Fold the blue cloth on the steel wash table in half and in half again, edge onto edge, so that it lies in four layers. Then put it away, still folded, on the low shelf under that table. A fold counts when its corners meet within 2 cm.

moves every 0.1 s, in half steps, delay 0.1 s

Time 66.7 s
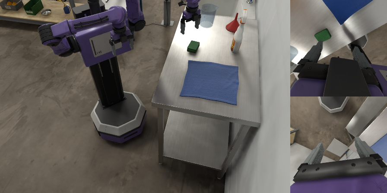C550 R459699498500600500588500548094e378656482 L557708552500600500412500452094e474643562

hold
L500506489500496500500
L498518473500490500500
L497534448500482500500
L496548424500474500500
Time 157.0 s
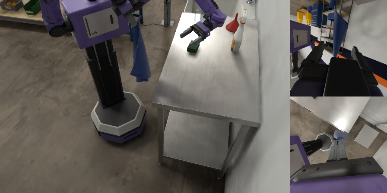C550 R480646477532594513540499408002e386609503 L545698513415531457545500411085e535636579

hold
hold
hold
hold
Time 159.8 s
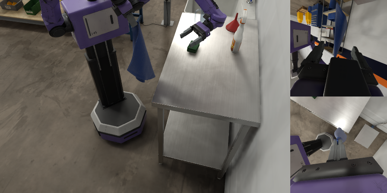C550 R480646477532594513540499408002e386609503 L545698513415531457545500411085e535636579

hold
hold
hold
hold
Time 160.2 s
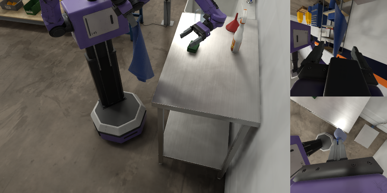C550 R480646477532594513540499408002e386609503 L545698513415531457545500411085e535636579

hold
hold
hold
hold
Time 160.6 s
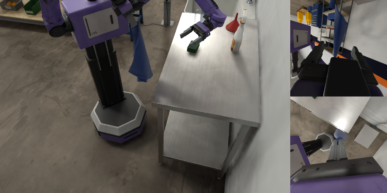C550 R480646477532594513540499408002e386609503 L545698513415531457545500411085e535636579

hold
hold
hold
hold
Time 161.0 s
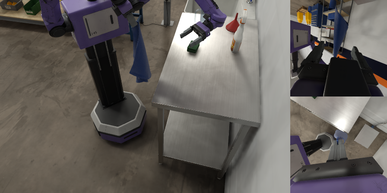C550 R480646477532594513540499408002e386609503 L545698513415531457545500411085e535636579

hold
hold
hold
hold
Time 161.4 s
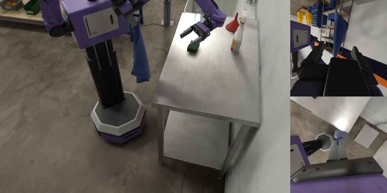C550 R480646477532594513540499408002e386609503 L545698513415531457545500411085e535636579

hold
hold
hold
hold
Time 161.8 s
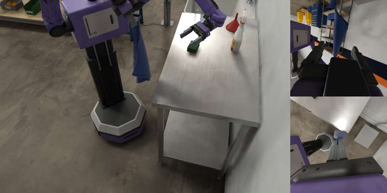C550 R480646477532594513540499408002e386609503 L545698513415531457545500411085e535636579

hold
hold
hold
hold
hold
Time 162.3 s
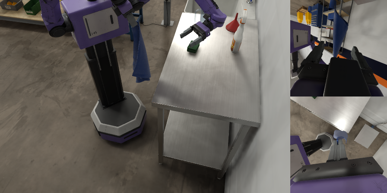C550 R480646477532594513540499408002e386609503 L545698513415531457545500411085e535636579

hold
hold
hold
hold
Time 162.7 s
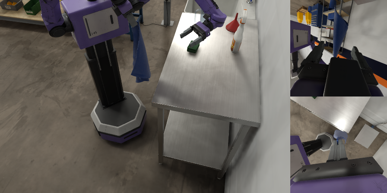C550 R480646477532594513540499408002e386609503 L545698513415531457545500411085e535636579

hold
hold
hold
hold
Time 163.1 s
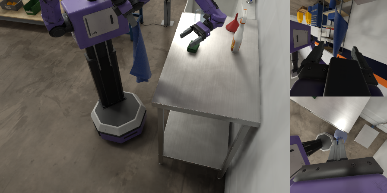C550 R480646477532594513540499408002e386609503 L545698513415531457545500411085e535636579

hold
hold
hold
hold
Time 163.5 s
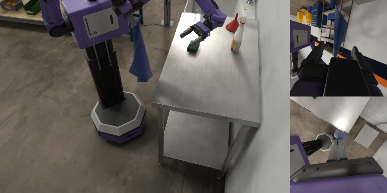C550 R480646477532594513540499408002e386609503 L545698513415531457545500411085e535636579

hold
hold
hold
hold
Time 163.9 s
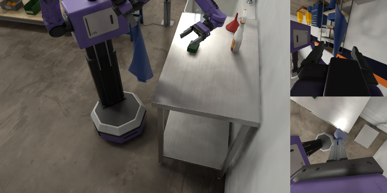C550 R480646477532594513540499408002e386609503 L545698513415531457545500411085e535636579

hold
hold
hold
hold
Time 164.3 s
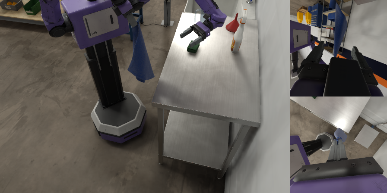C550 R480646477532594513540499408002e386609503 L545698513415531457545500411085e535636579

hold
hold
hold
hold
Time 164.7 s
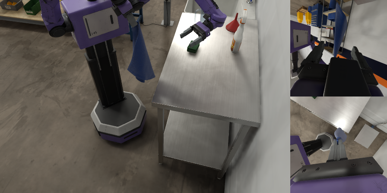C550 R480646477532594513540499408002e386609503 L545698513415531457545500411085e535636579

hold
hold
hold
hold
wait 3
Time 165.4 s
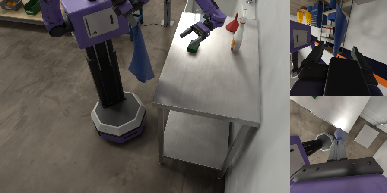C550 R480646477532594513540499408002e386609503 L545698513415531457545500411085e535636579

hold
hold
hold
hold
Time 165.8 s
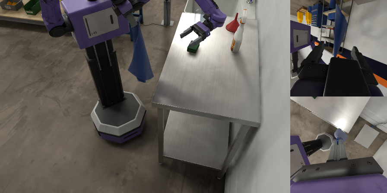C550 R480646477532594513540499408002e386609503 L545698513415531457545500411085e535636579

hold
hold
hold
hold
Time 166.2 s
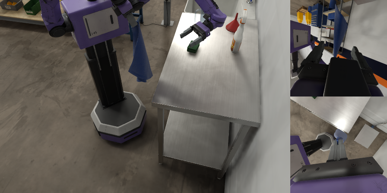C550 R480646477532594513540499408002e386609503 L545698513415531457545500411085e535636579

hold
hold
hold
hold
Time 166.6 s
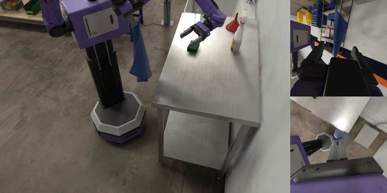C550 R480646477532594513540499408002e386609503 L545698513415531457545500411085e535636579

hold
hold
hold
hold
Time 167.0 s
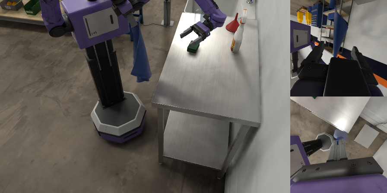C550 R480646477532594513540499408002e386609503 L545698513415531457545500411085e535636579

hold
hold
hold
hold
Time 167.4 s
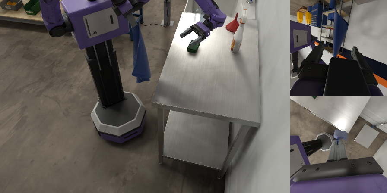C550 R480646477532594513540499408002e386609503 L545698513415531457545500411085e535636579

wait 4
R500500500500498500500
R500500500496490500500
R500500500490480497500
R500500500485470495500
R501500502481460495500
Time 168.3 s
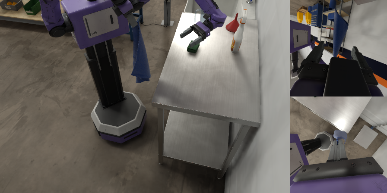C550 R480646477531594513544498410002e386610503 L545698513415531457545500411085e535636579

R501500502476448494500
R503500501472440494500
R503500501469432493500e489504483
R503500501467430492500
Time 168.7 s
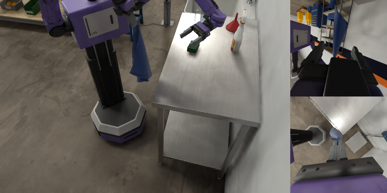C550 R480646478531595509569484430002e386610502 L545698513415531457545500411085e535636579

R503500501467428492500
R503500501467428492500
R503500503468428495500
R505502502467428498500
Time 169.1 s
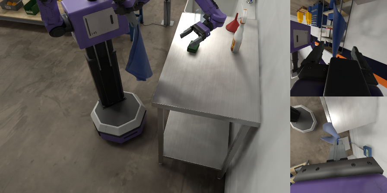C550 R481646478533594503591469472002e383610499 L545698513415531457545500411085e535636579

R504502500468428500500
R504502500468428502500e502512478
R504502500467428504500
R506502500467428504500
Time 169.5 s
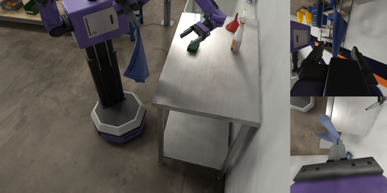C550 R481646478534594500593467516002e383612496 L545698513415531457545500411085e535636579

R506500500467426502500
R507500502467426502500
R509500501467428502500e505514479
R511502500467428504500e508516477
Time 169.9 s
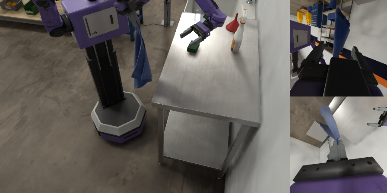C550 R483647478533594495571479567002e384614493 L545698513415531457545500411085e535636579

R511502502468428506500e514518480
R513502501469428508500
R514502503469428510500
R516502502468428511500
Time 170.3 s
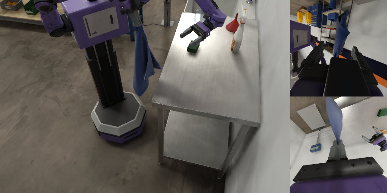C550 R485647478533594491539495592002e386617489 L545698513415531457545500411085e535636579

R516502502468428511500
R516502502468428511500e520518486
R516502502469430510500
R516502502471432509500 L499502498500500500497
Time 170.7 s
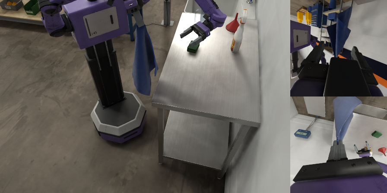C550 R488647479532594486488518598002e390619488 L545698513415531457545500411085e535636579

R516500502472438511500 L496508491501502497500
R519500503473444513500 L493514481500504496500
R519502503474448515500 L489518472502506493500
R519504503474448515500e530516501 L489524466503508492494
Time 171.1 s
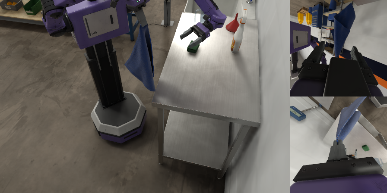C550 R491648479531593482449532580002e394622487 L544699511415532458544500410082e535636578

R518504502474448515500e528518500 L486530458505508490500
R517506500474448515500 L484534453506510487496
R515508500475452514500 L481538447505510485500
R514508503477456511500 L483538445504512483495
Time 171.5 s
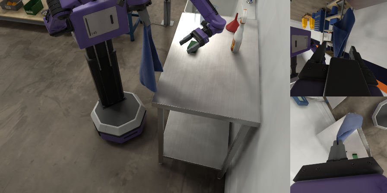C550 R494648480529593478426537556002e399625487 L542704505415537463540500408072e534638569

R511512502481462512500 L482540443504512483500
R511516502483468511500 L482540443505512485497
R511522500485472512500 L481540447505510485500
R511528500485472512500 L483536451506508487497
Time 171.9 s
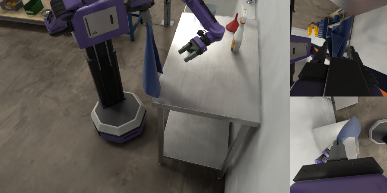C550 R497651480528592472410535527002e402627487 L539712494417548472531499405064e532642558

R509530501488472513500 L486530458504508488500
R507530502487474511500e512520491 L488524464503506490500
R504528500487476511500 L491520471503506490500
R504524500488480509500 L493514477
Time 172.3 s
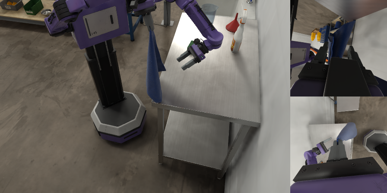C550 R499656480526592469405529508002e405629487 L536718486419555478526500403061e529646550

R503514501494488507500 L495508487
hold
hold
hold
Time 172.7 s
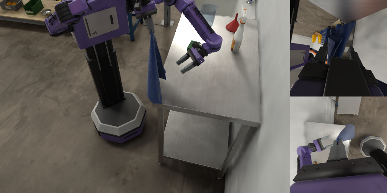C550 R500659480525591467403525498002e406631486 L535720482420557480524500403061e528648547

R500498500500498500500 L500500500
hold
hold
hold
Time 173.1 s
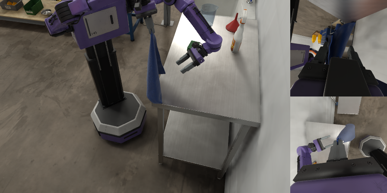C550 R500659480525591467403525498002e406631486 L535720483420557480524500403061e528648547

R498500501
hold
hold
hold
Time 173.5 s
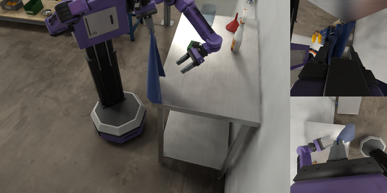C550 R500659480525591467403525497002e406631486 L535720483420557480524500403061e528648547

hold
hold
hold
hold
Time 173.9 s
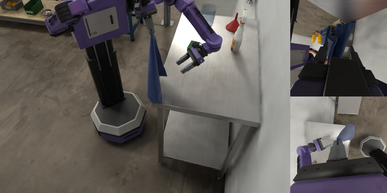C550 R500659480525591468403525497002e406631486 L535720482420557480524500403061e528648547

hold
hold
hold
hold
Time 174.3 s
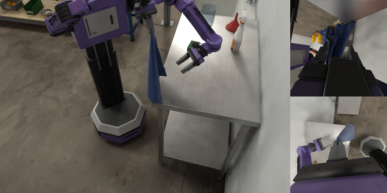C550 R500659480525591468403525497002e406631486 L535720483420557480524500403061e528648547

hold
hold
hold
hold
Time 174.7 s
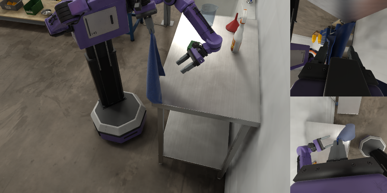C550 R500659480525591468403525497002e406631486 L535720483420557480524500403061e528648547

hold
hold
hold
hold
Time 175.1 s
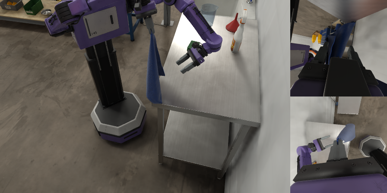C550 R500659480525591468403525497002e406631486 L535720483420557480524500403061e528648547

hold
hold
hold
hold
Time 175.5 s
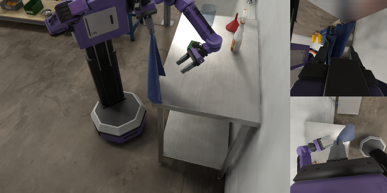C550 R500659480525591468403525497002e406631486 L535720483420557480524500403061e528648547

hold
hold
hold
hold
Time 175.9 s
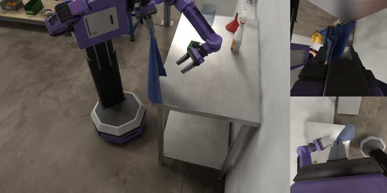C550 R500659480525591468403525497002e406631486 L535720483420557480524500403061e528648547

hold
hold
hold
hold
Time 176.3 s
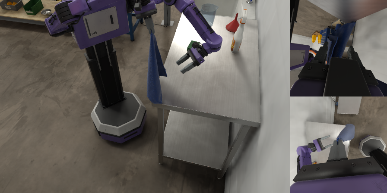C550 R500659480525591468403525497002e406631486 L535720483420557480524500403061e528648547

hold
hold
hold
hold
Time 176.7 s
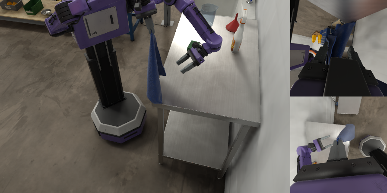C550 R500659480525591468403525497002e406631486 L535720483420557480524500403061e528648547

hold
hold
hold
hold
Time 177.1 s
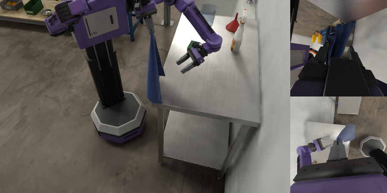C550 R500659480525591468403525497002e406631486 L535720483420557480524500403061e528648547

hold
L493500498501508497495
L486500497500516496487
L474500495500528496500
L467502493500536496490
L462502491502542493500
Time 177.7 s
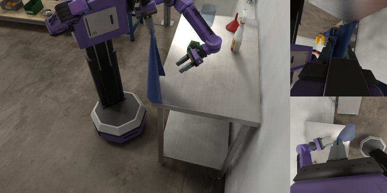C550 R500659480525591467403525497002e406631486 L534720482420558485518500402048e527649545

L460502492502542493492
L460502492502544493500
L463502493500542494496
L466506494500534494500
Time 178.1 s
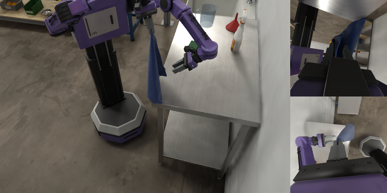C550 R500659480525591468403525497002e406631486 L526720481422562509489501401030e523654538

L470510499500526496500
L467518502e474492482
L462526508e478482487
L459530512
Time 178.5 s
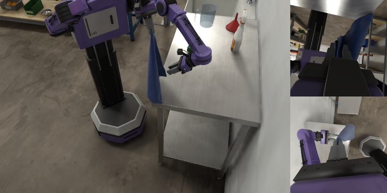C550 R500659480525591468403525497002e406631486 L520722480427564523471501404026e519656534

L460532513
L464532512
L469528510
L481518507
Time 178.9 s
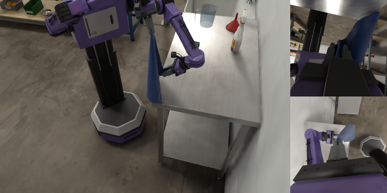C550 R500659480525591468403525497002e406631486 L512728482427564523471501404026e515652532

hold
L498500501
hold
L498500501500500500487
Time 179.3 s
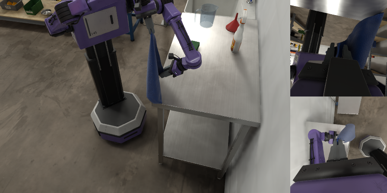C550 R500659480525591468403525497002e406631486 L510730483427564523471501404026e514651532

hold
L500500500
hold
hold
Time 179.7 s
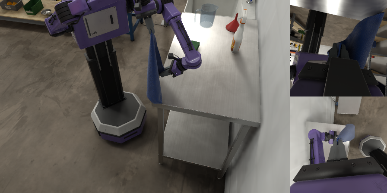C550 R500659480525591468403525497002e406631486 L510730483427564523471501404013e514651532

hold
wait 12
L500498500500500500487
hold
hold
